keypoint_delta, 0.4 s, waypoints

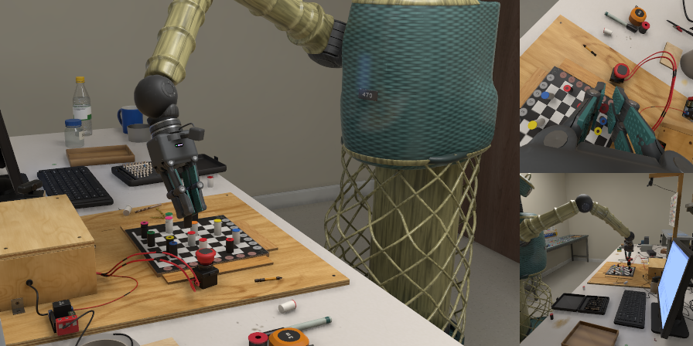R -132 435 1220, 32 87 -38, -76 -1 -65, 16. Camera 562, 0 29 96, 100 -1 0

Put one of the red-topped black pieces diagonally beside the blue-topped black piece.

R501503500499499499507499505
